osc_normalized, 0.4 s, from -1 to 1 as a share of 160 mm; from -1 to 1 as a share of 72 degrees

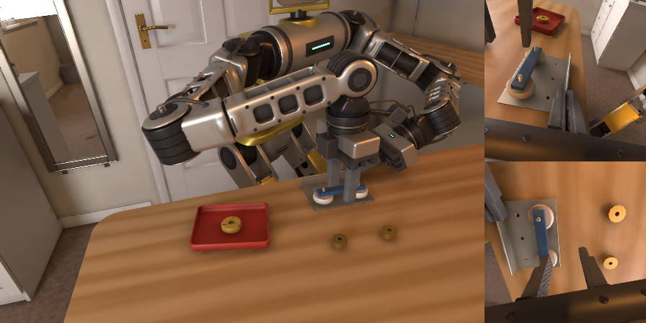R 362 -274 837, 0 0 -100, 92 -39 0, 40. L 316 -165 802, -50 -74 -45, -83 56 0, 3. Base. Camera 612 -709 1189, -67 55 -51, 67 73 -9

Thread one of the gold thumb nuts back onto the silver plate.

[0.101, -0.153, 0.003, 0.002, 0.002, 0.107, 0.28, 0.000, 0.000, 0.000, 0.000, 0.000, 0.000, 0.99, 0.000, 0.000, 0.000]
